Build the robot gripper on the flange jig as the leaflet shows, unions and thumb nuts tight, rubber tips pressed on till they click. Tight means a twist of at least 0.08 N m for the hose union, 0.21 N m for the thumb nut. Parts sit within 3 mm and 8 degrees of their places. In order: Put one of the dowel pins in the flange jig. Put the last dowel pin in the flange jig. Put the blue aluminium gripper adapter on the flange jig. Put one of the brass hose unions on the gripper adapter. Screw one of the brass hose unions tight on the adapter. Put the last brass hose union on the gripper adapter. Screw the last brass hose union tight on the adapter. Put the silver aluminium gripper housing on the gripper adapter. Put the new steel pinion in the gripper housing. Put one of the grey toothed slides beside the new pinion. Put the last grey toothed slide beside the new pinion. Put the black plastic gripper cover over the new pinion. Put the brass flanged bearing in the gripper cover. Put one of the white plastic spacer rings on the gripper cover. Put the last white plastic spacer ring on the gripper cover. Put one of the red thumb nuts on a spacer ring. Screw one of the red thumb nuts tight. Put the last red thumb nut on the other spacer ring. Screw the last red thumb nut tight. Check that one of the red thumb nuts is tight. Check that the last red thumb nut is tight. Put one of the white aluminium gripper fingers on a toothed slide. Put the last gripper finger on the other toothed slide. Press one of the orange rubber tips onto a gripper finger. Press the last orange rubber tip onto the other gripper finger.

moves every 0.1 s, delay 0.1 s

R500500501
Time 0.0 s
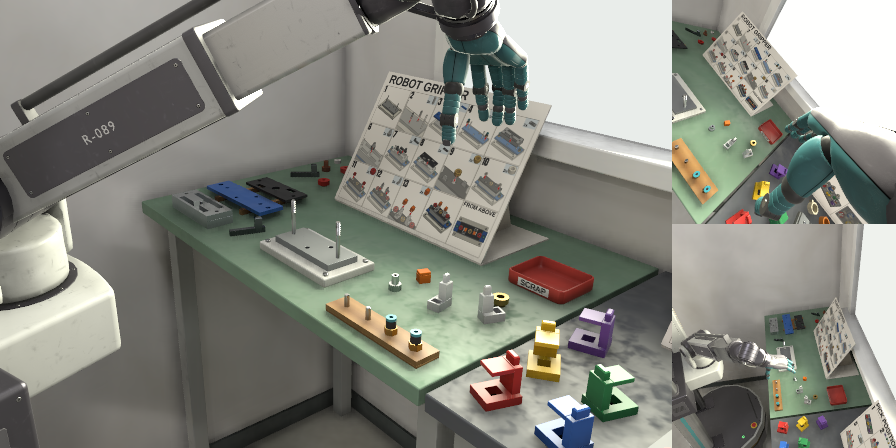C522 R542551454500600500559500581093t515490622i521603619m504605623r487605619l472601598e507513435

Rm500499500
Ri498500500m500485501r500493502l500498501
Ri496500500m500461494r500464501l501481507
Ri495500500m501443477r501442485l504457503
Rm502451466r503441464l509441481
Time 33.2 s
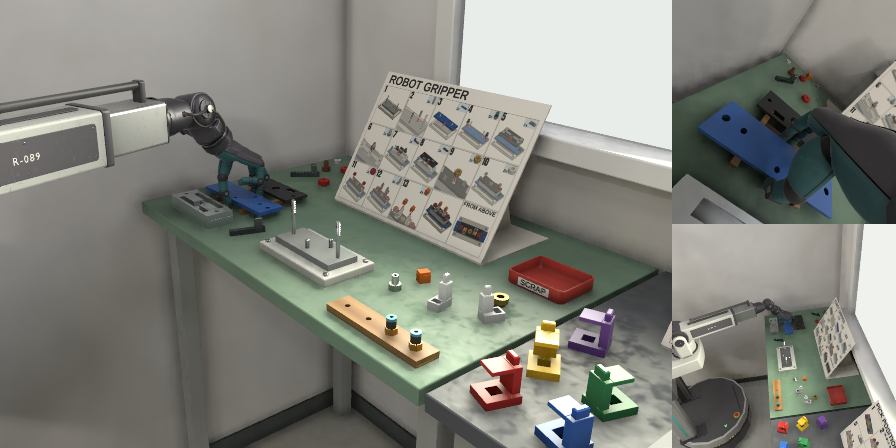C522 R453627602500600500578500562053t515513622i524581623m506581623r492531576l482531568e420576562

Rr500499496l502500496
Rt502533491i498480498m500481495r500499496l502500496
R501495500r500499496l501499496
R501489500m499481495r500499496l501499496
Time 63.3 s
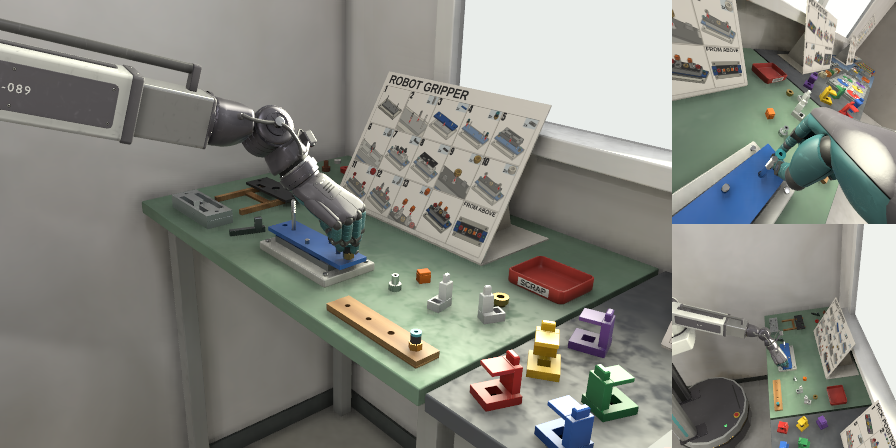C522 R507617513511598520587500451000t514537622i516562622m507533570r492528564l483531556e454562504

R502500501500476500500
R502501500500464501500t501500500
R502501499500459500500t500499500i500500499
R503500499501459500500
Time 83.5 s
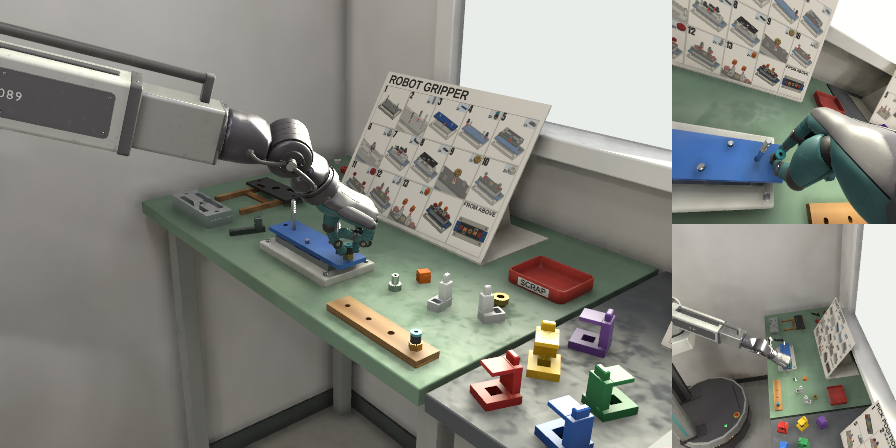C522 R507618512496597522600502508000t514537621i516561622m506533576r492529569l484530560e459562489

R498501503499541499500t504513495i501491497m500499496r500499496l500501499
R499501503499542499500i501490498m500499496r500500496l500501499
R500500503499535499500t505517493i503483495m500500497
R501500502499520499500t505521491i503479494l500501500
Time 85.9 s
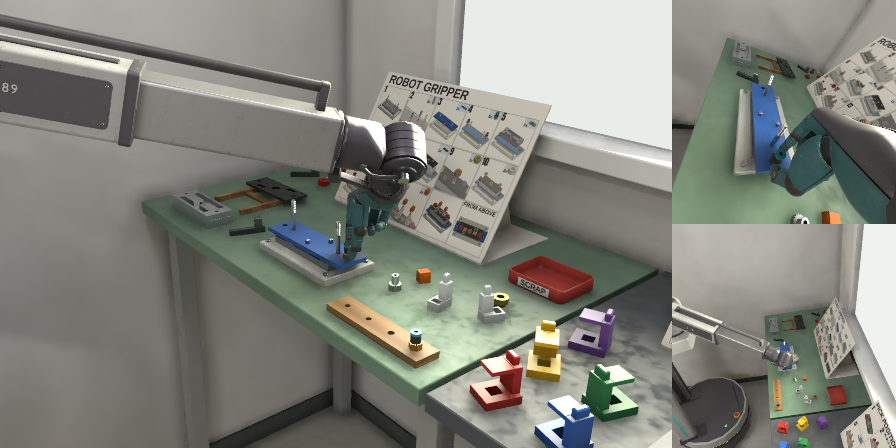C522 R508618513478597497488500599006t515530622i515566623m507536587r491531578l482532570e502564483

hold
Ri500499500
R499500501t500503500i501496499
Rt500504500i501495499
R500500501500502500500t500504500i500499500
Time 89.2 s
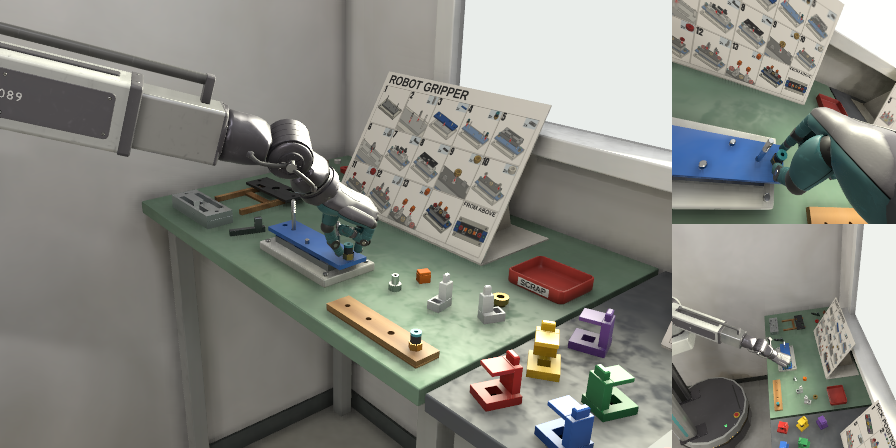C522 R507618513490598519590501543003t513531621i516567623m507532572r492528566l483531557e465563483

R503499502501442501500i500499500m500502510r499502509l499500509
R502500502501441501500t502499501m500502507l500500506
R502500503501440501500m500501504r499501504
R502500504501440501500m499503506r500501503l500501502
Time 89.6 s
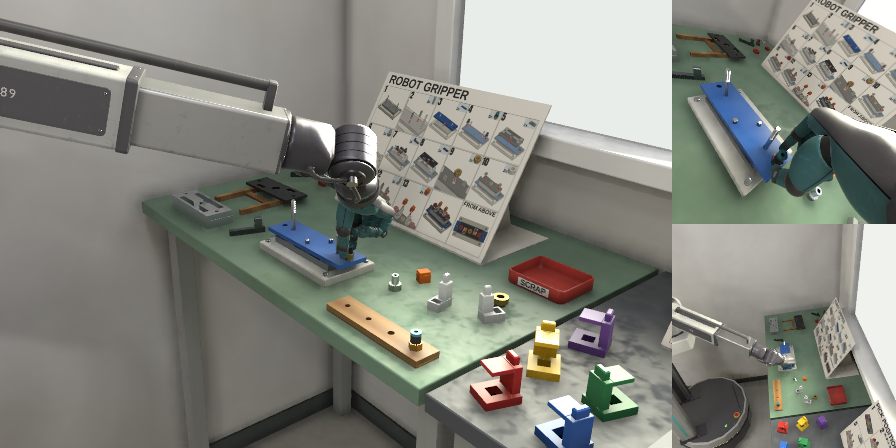C522 R508618513479598502515501599005t515530622i516566623m507534581r491530574l483531564e490563480

R501499503501458502500r500501503l500502506
R501499501500482502500m500502504r500501503
Rl500501502
R500500501500499501500m500500501l500500502
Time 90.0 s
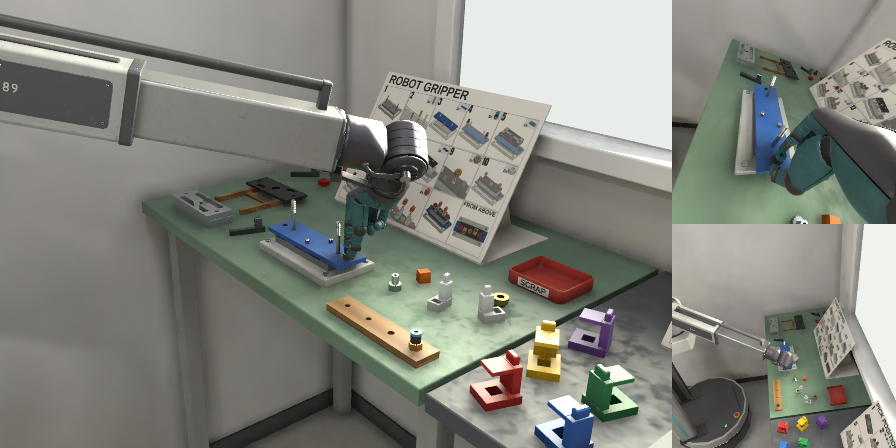C522 R508618513478598497488500599006t515530622i516566623m506536586r491531578l482532569e502564484

R500500501
Rt500501500i500499500
Rt500505500i500496500
Rt500506500i500495499
R501500501500501500500t500505500i501495499
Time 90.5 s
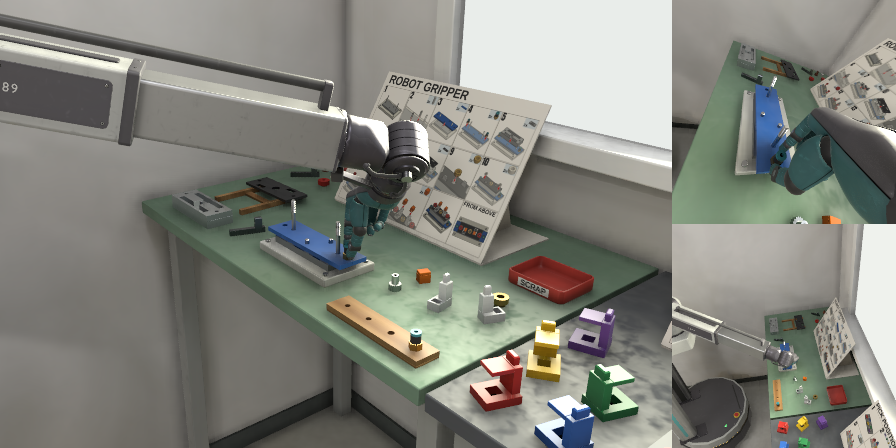C522 R508618513477597497488500599001t515534622i516562622m506536587r491531579l482532570e502564484

R501500500t500503500i500499500
R500500500500506500500t501506497i501495499m500500499r500500498
R500500500500514500500t501514494i502486496m500498496r500499496l501500497
R500500499500529500500t502520490i503478493l501499496
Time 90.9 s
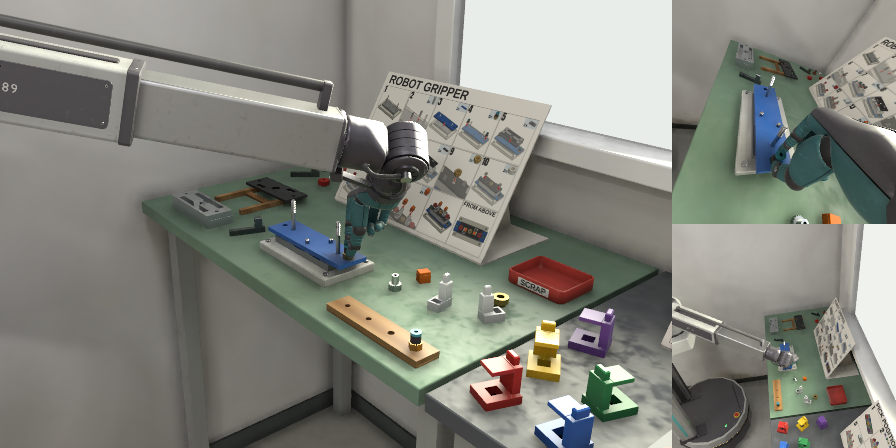C522 R508618513477597499495500600000t515535622i516561622m506536586r491531578l482532570e500564482

R499500498499544500500m500498496r500499496
R498500498499554500500m501498496r500499496l501499496
R497500499500557499500t504519492m501499496r500499496
R497500499500555499500t505517493i503483494m500499496r500499496l501500496
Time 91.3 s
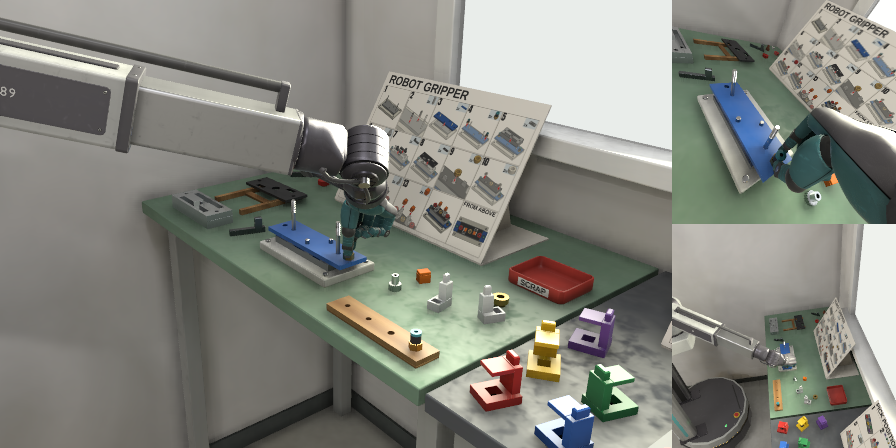C522 R508618513480597512557501582000t513536621i516560622m507533581r492530573l483531564e478563479

R497501500499553499500t505515494i502485495m500499496r500499496l501500496
R497501500499549499500t505514495i502487496m500499496r500499496l501500496
R497501501499544499500t505517493i503484495m500499496r500499496
R498501502499541499500t505519492i503481494m500499496r500499496l500500498
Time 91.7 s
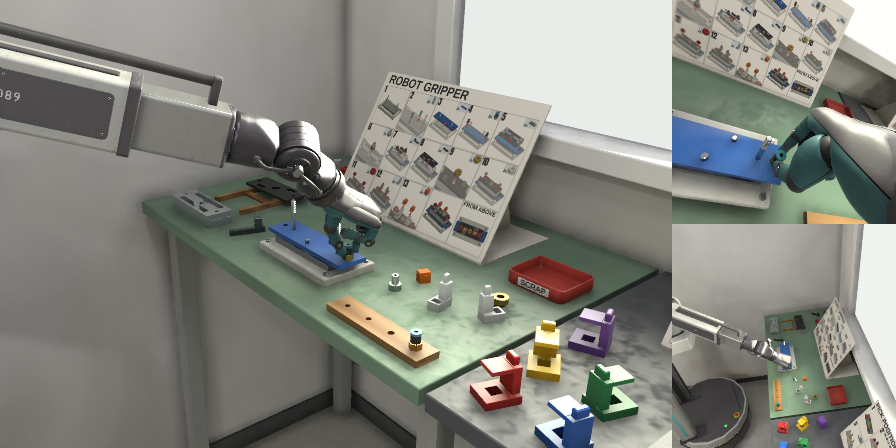C522 R507618512495597522599502514000t514536621i516560622m507532575r492528568l484531559e459562488

R498501503499542500500m500500496r500500496l500500498
R498501504499542500500t505520492i503480493
R499501503499539499500t505518493i503482494m500501498r500500497
R500500503499525499500t506515494i503484495r500501497
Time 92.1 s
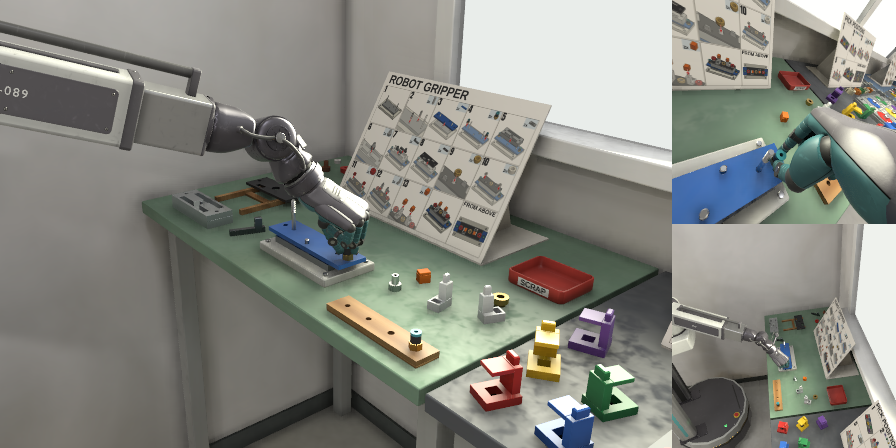C522 R507618513507597522592502461000t513537621i516560622m507532571r492528566l483531557e454562502

Ri502485495m500500499
Ri502484495
R501501501499500500500t505517493i503482494
Rt506519492i504479493
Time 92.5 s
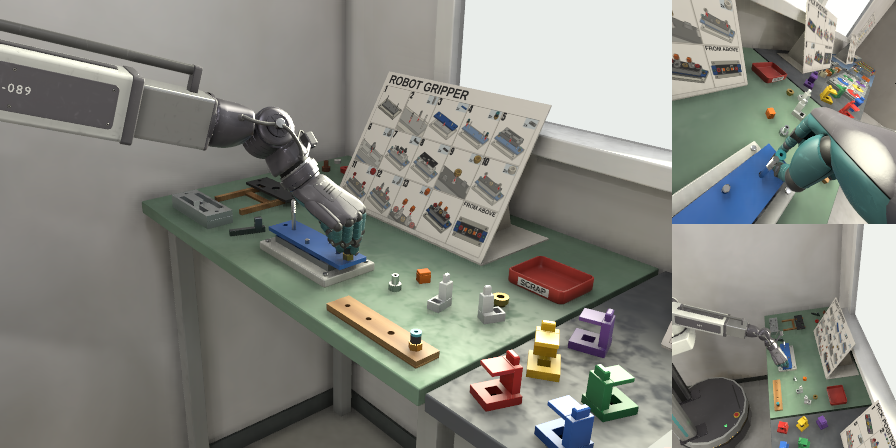C522 R507618513511597520586501448000t514537621i516560622m507532570r492529564l483531556e454562505

hold
R501500502499499500500t504514495i501485496
R501500502500496500500t501504499i498494499r500500499
R501500502500490500500t500499500i498500500r500499500
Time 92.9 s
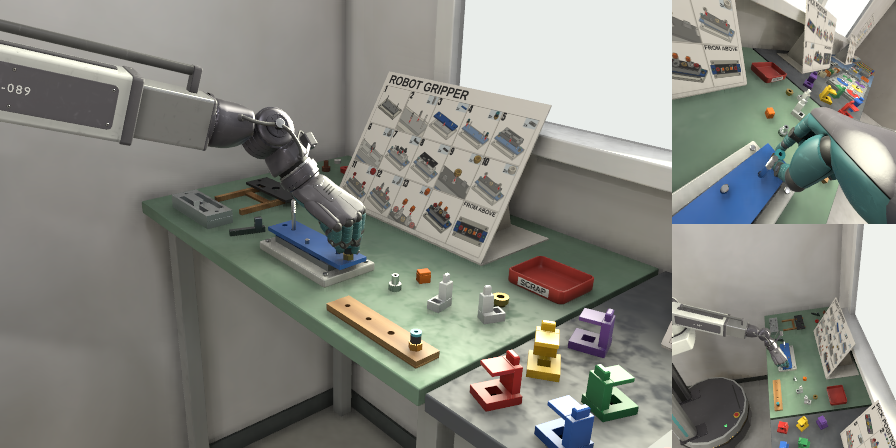C522 R507618513511597519586500449000t513537621i518560622m507532570r492529564l483531556e454562504

R501500501500477501500i499501500r499500500
R501501501500465501500t501499500i499501500r500500499
R502500500500460500500
R503500499500459499500r500500499
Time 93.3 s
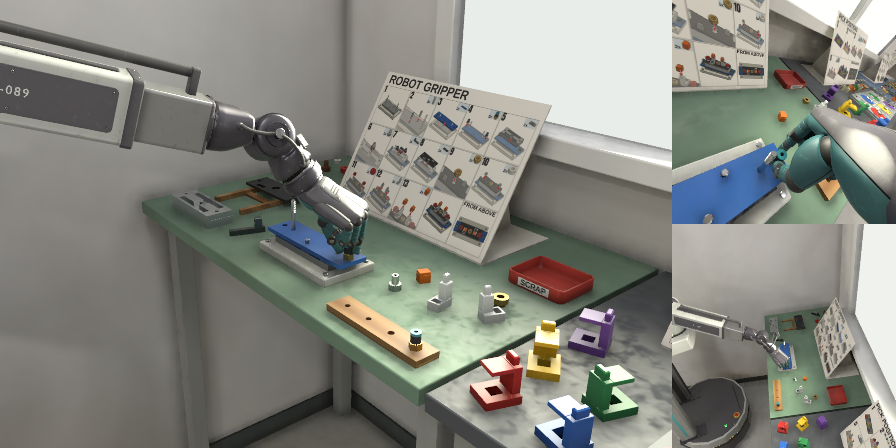C522 R507618513500598522600501492000t514535621i516563622m507532570r492528565l483531556e456562493

R503499500501459499500
R503499500501455500500i500498499
R503500501501448501500
R503500502501443501500
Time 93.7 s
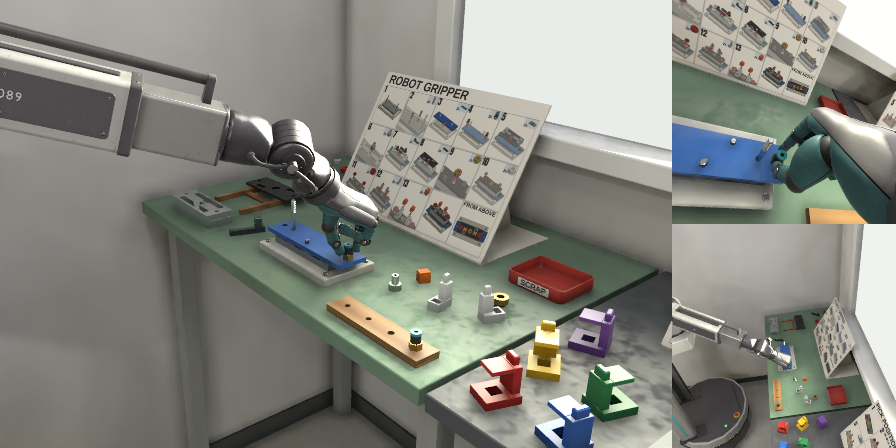C522 R507618513489598518588501547000t514534622i516563622m507532570r492528565l483531556e469563481

R503499503501442500500
R503499502502454501500t500501499
R502500501502477501500t501501500i499507501m499504517r499503513l499501513
R500500501i499508501m499504516r499503512
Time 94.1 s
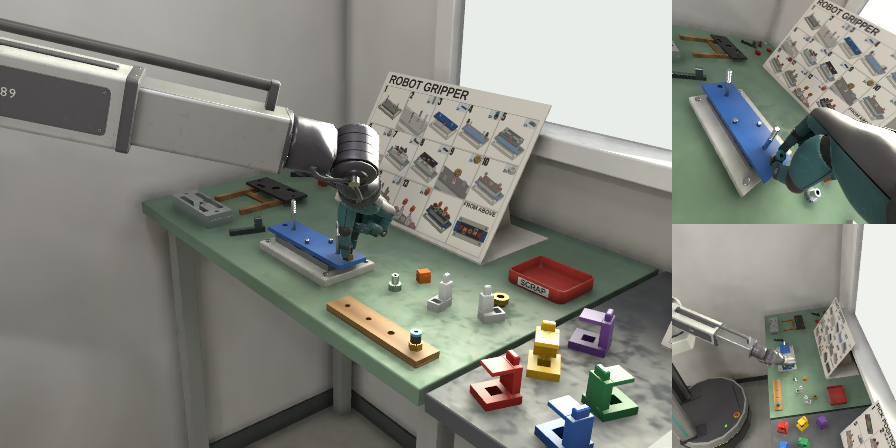C522 R508618513479598508535500594000t514534621i516564622m507533574r492529568l483530560e488563478

R499500501500499501500m500503510r499502508
Rl500501503
Rt501506498i501495500r500500499l501501500
R500501500499500501500t502514495i502487498m500499496r500499496l501500498
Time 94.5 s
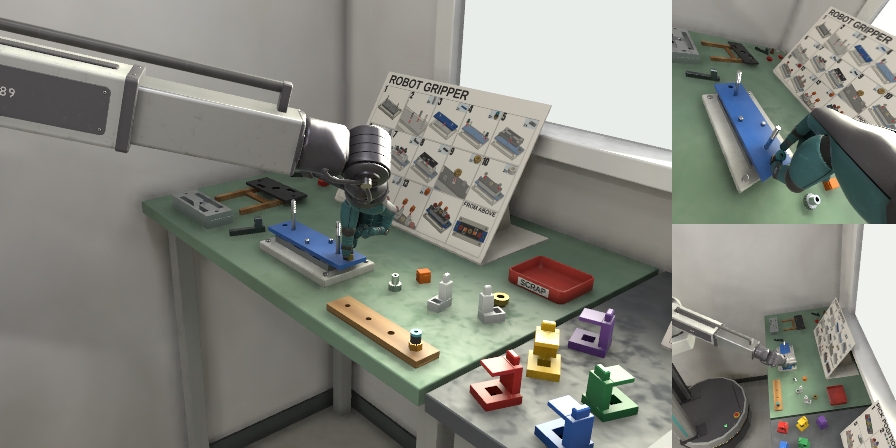C522 R508618513479597508534500594002t515535622i515569623m507536585r491531577l482532568e488563478

Rt503521491i503479495m500498496l501499496
Rm500498496r500499496l502499496
R500499501500505500500t503519492i502484495m500499496r500499496l502500496
R500500501500512500500m500499496r500499496l501500496
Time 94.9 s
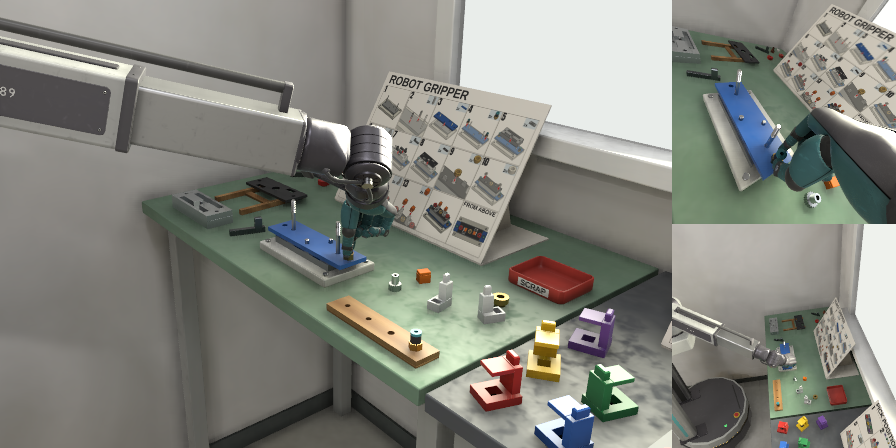C522 R508618512478597507535501594000t515538621i516562622m507534580r491530573l483531564e488563478

R499500501500523500500m500499496r500499496l501500496
R498500501499536500500m500499496r500499496l500500497
R498500500499544500500m500499496r500499496l500500497
R498501501499546499500t504519491m500499496r500500496
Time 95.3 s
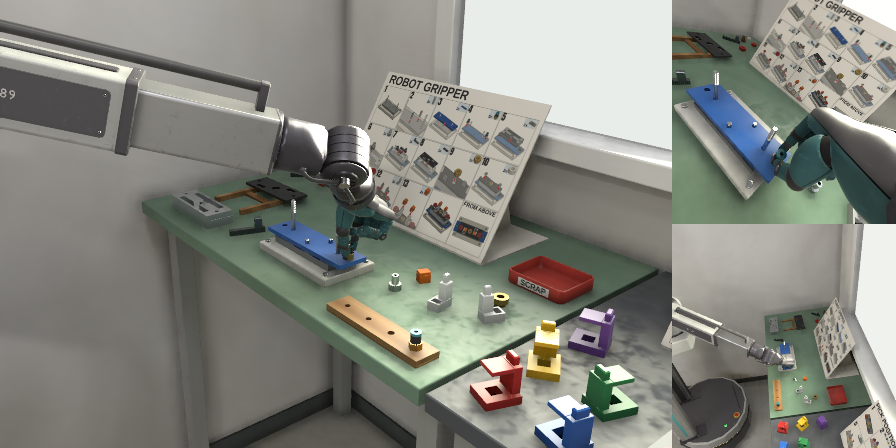C522 R507618512482597515569502572000t514538621i516562622m507533575r492529568l483531559e474563479

R498501501499546499500
R497501501499545499500m500500497r500500497
R498501502499543499500
R498501502499541499500
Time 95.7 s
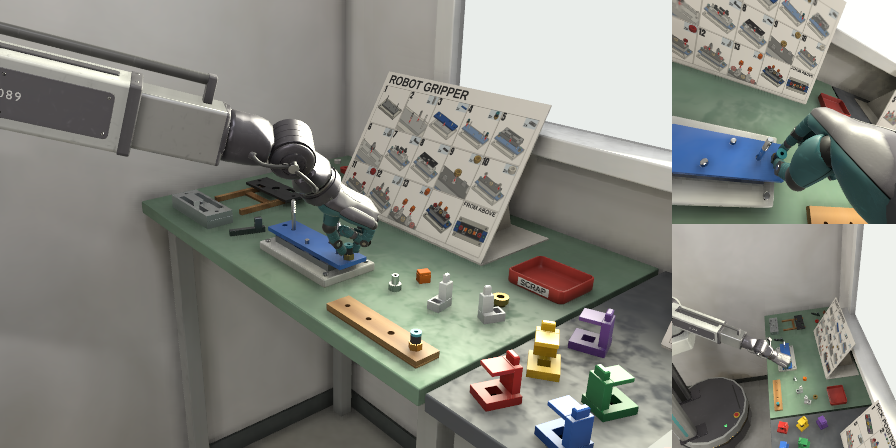C522 R507618513497597523600502506000t514539620i516563622m507532571r492528565l483531557e458562490

R499501502499538499500
R500500502499524499500
R501500502499510499500
hold
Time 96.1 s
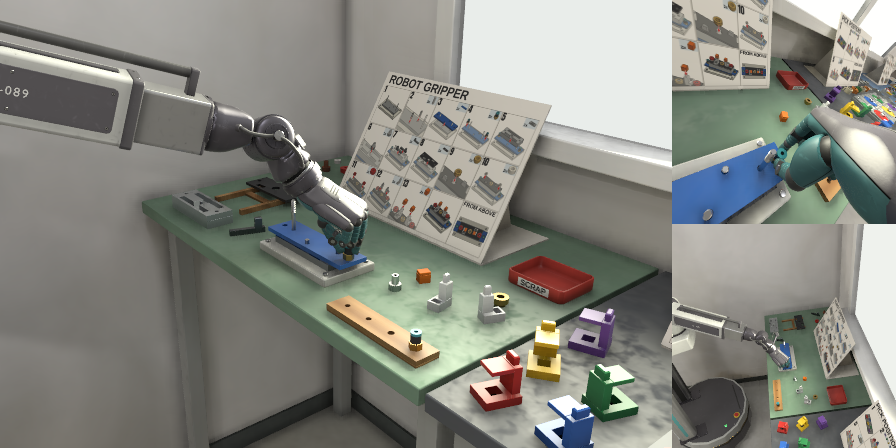C522 R506618513506597522595501470000t514539620i516563622m507532571r492528565l483531557e454562499

hold
R502500501499496500500t504513495i502487497
R503500500499491500500t501504498i500496499r500500499
R503501500500479500500t500500499i500501500r500500501
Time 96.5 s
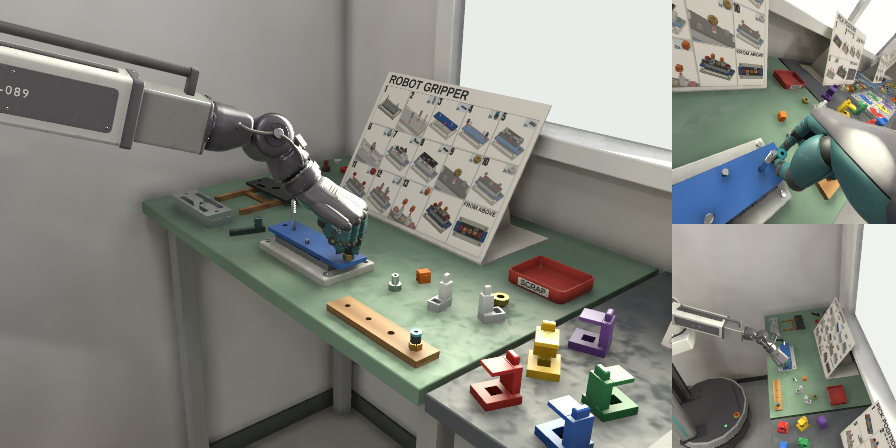C522 R507618513505598521596501473000t514539621i516563622m507532571r492528565l483531557e454562497

R503501500500467501500t500500499r499500500
R503500500500460500500i500501500r500500499
R504500500501457500500t499500500i500501500r500500499
R504500500501456500500i500502500
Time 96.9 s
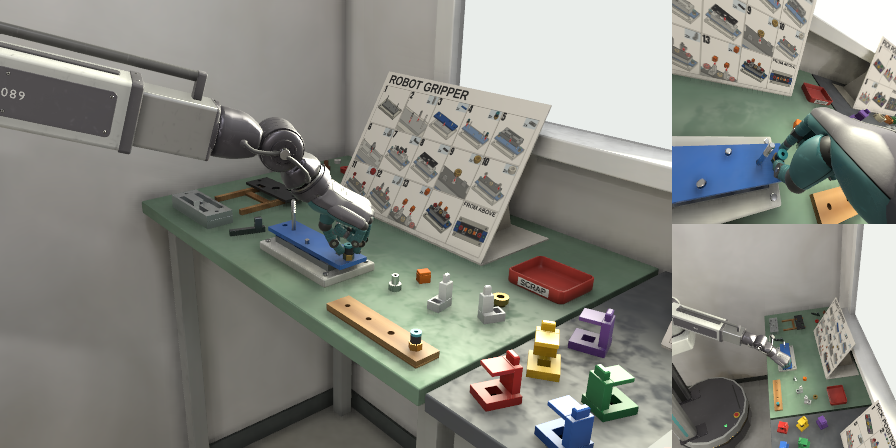C522 R507618513494598520598501521000t514536620i516565622m507532570r492528566l483531557e462562486

R504501501501451500500i500501500
R503503502502445501500
R503505503502442501500i500498500
R503506503501441501500
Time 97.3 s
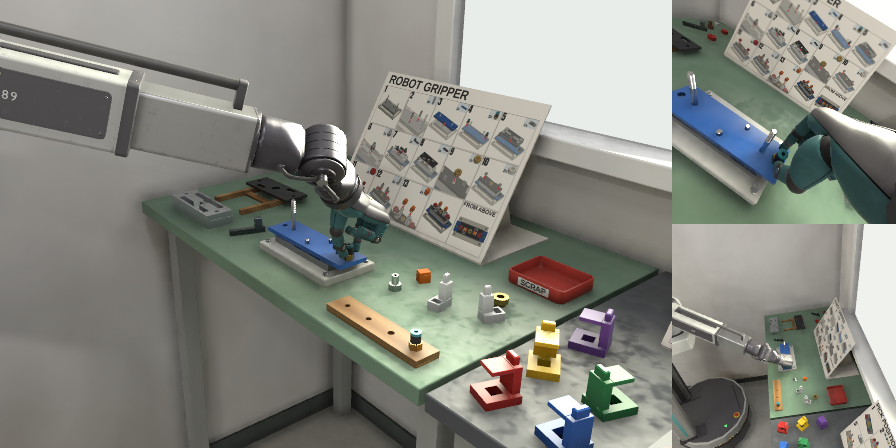C522 R507619513481598511558501582000t513535621i516566622m507532570r492528566l483531557e483564479

R503505502501453501500
R502502501501476501500i500497500
Rt499504499
hold
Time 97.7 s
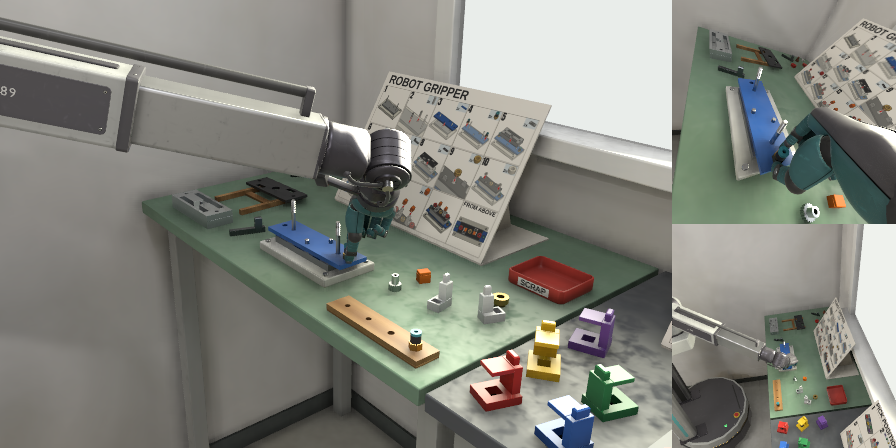C522 R508620513478598501508501600000t514534621i516566623m507532570r492528566l483531557e496566481

Rt499505498i501496499
hold
Ri501496498
R500502502t502507498i501493499m499504515r499503511l499502513
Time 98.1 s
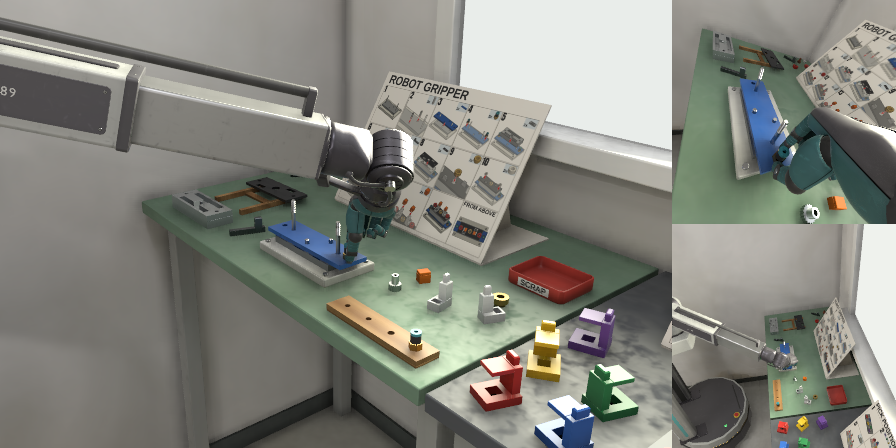C522 R508620513478597501508501600000t514534621i516565622m507532570r492528566l483531557e497566481

Rt503519493i502480495m500502512r500502508l500501510
R500502502501500501500t505529486i505469489m500501504r500501501l500501504
Rt505530485i506469488m500499496r500499496l501500496
R500503501500503500500t505530484r500499496
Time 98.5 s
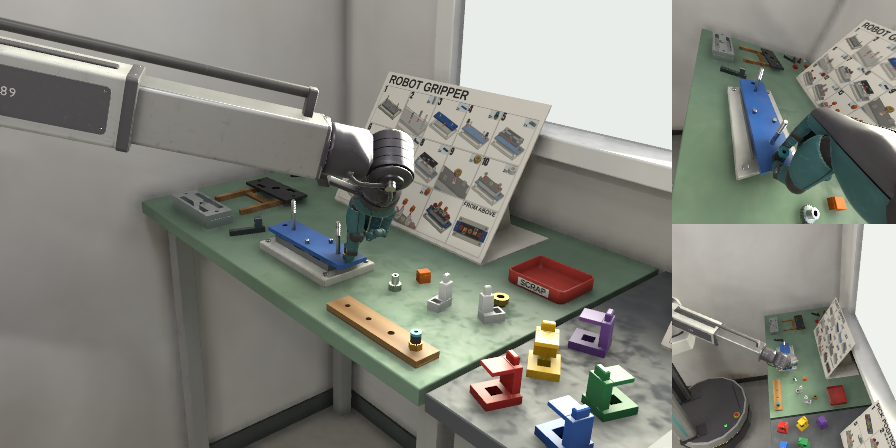C522 R508620513477597502508500600000t514535621i516563622m507534580r492530573l483531565e497566481

R500503501500510500500t505530485m500499496r500499496l501500496
R499502501500520500500m500499496r500499496l501500496
R499502500500531500500m500499496r500499496l501500496
R499503500500538500500m500499496r500500496
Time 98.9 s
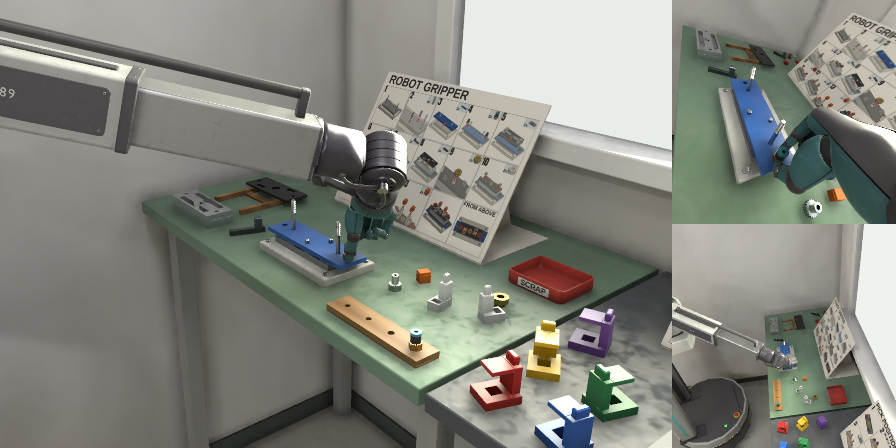C522 R508620513478597506529501596000t513536620i516563622m507533575r492529568l483531559e489566479

R499503500500541499500
R499503501500542499500m500500497r500500497
R498502500500542499500
R498502500500536499500t511529485r500500497
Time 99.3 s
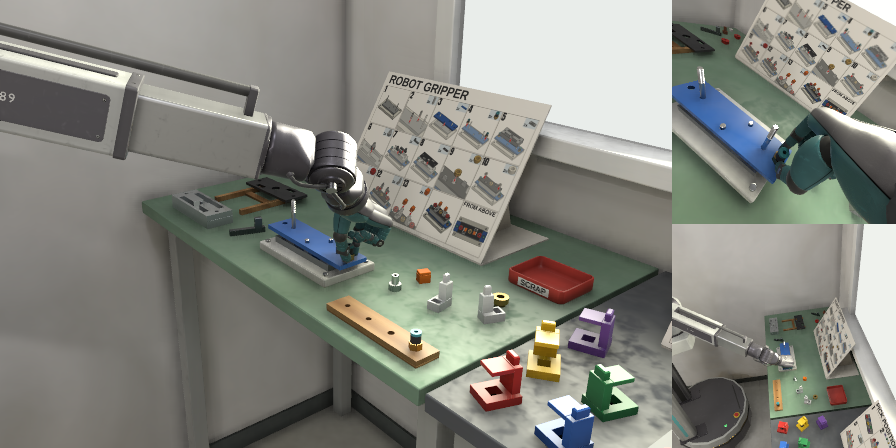C522 R508620513486597518582501557000t508537620i516562622m507533571r492528565l484531557e470565481

R499502501500520499500
hold
Rt514527486
hold
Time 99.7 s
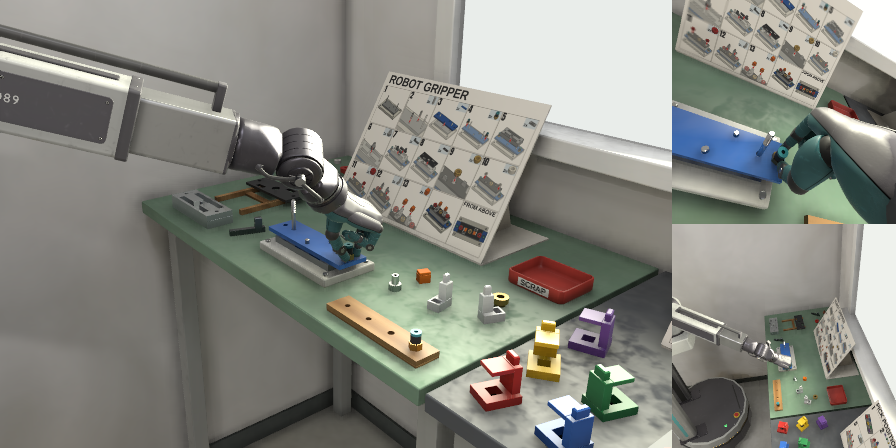C522 R508620512490597520591500542000t508538619i516562622m507533571r492528564l483531556e465565483

R500502502500504500500
R499502503500512500500
R498502503500518500500
R497502503500521500500t515527486i505472489m500500499
